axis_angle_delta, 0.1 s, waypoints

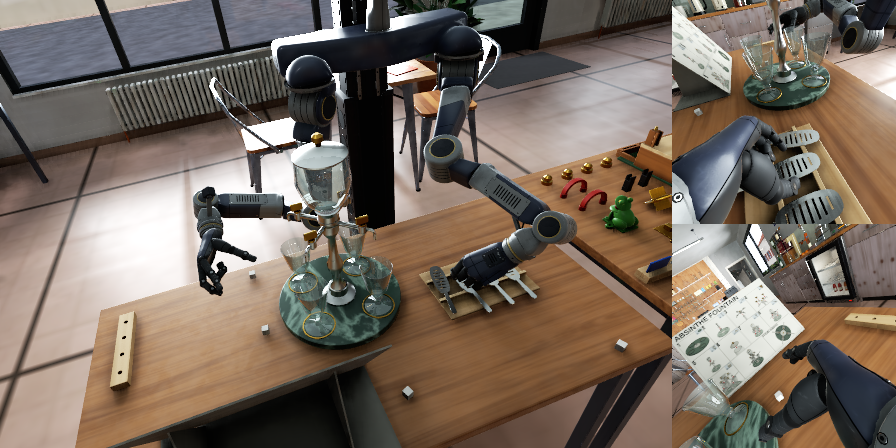R 342 -507 120, 71 59 -38, 64 -77 0, 96, tips 15 -11 124, 24 104 125, 6 104 125, -10 40 66, -22 39 59. L 489 23 46, -46 -1 -89, -2 100 0, 26, tips 15 -18 124, 15 -75 125, 6 -44 74, -10 -40 66, -21 -39 60. Base. Camera 1089 -420 765, -78 18 -61, 30 95 -10

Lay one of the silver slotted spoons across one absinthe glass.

right position: 0.0 -0.1 0.0; rotation: -0.51 -0.53 0.68 0.2; thumb: 0.0 0.0 0.0; index: 0.0 0.0 0.0; middle: 0.0 -0.1 0.0; ring: 0.0 0.0 0.0; little: 0.0 0.0 0.0
left position: 0.0 -0.1 0.0; rotation: -0.38 -0.60 0.71 0.5; gripper: 2.6; thumb: 0.0 0.0 0.0; index: 0.0 0.0 0.0; middle: 0.0 0.0 0.0; ring: 0.0 0.0 -0.1; little: 0.0 0.0 -0.1
base: 0.0 0.0 0.0
